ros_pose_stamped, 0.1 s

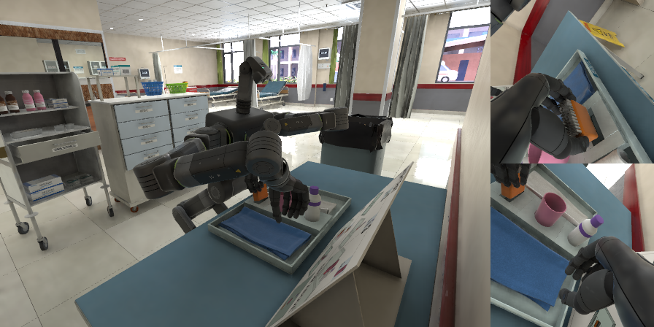R 464 -341 122, 0 0 -100, 0 100 0, 21, tips 15 28 125, 21 65 125, 4 65 125, -13 65 122, -27 67 109. L 266 -178 85, 27 -10 -96, 3 99 -10, 54, tips 15 -13 124, 21 -82 125, 4 -82 125, -12 -76 122, -28 -78 109. Base. Camera 750 -826 465, -61 72 -34, 77 64 -3
right_pose: {position: {x: 0.4643, y: -0.3409, z: 0.1219}, orientation: {x: 0.001, y: -1.000, z: 0.001, w: 0.001}}
right_gripper: {position: 0.0214}
right_thumb: {thumb_x: 0.0149, thumb_y: 0.0285, thumb_z: 0.1245}
right_index: {index_x: 0.0208, index_y: 0.0648, index_z: 0.1251}
right_middle: {middle_x: 0.0040, middle_y: 0.0649, middle_z: 0.1253}
right_ring: {ring_x: -0.0127, ring_y: 0.0653, ring_z: 0.1218}
right_little: {little_x: -0.0271, little_y: 0.0674, little_z: 0.1093}
left_pose: {position: {x: 0.2656, y: -0.1777, z: 0.0845}, orientation: {x: 0.010, y: 0.989, z: -0.051, w: 0.137}}
left_gripper: {position: 0.0544}
left_thumb: {thumb_x: 0.0148, thumb_y: -0.0129, thumb_z: 0.1242}
left_index: {index_x: 0.0207, index_y: -0.0820, index_z: 0.1254}
left_middle: {middle_x: 0.0036, middle_y: -0.0824, middle_z: 0.1254}
left_ring: {ring_x: -0.0124, ring_y: -0.0759, ring_z: 0.1221}
left_little: {little_x: -0.0277, little_y: -0.0783, little_z: 0.1093}
base: {forward: 0.0000, left: 0.0000, turn_left: 0.000}

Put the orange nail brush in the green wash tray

right_pose: {position: {x: 0.4644, y: -0.3407, z: 0.1219}, orientation: {x: 0.001, y: -1.000, z: 0.001, w: 0.001}}
right_gripper: {position: 0.0215}
right_thumb: {thumb_x: 0.0148, thumb_y: 0.0285, thumb_z: 0.1245}
right_middle: {middle_x: 0.0041, middle_y: 0.0649, middle_z: 0.1252}
right_little: {little_x: -0.0270, little_y: 0.0676, little_z: 0.1093}
left_pose: {position: {x: 0.2640, y: -0.1766, z: 0.0806}, orientation: {x: 0.009, y: 0.989, z: -0.051, w: 0.137}}
left_gripper: {position: 0.0395}
left_thumb: {thumb_x: 0.0168, thumb_y: -0.0397, thumb_z: 0.1193}
left_index: {index_x: 0.0211, index_y: -0.0670, index_z: 0.1234}
left_middle: {middle_x: 0.0039, middle_y: -0.0726, middle_z: 0.1235}
left_ring: {ring_x: -0.0124, ring_y: -0.0757, ring_z: 0.1221}
left_little: {little_x: -0.0276, little_y: -0.0781, little_z: 0.1093}
base: {forward: -0.0001, left: 0.0000, turn_left: 0.000}
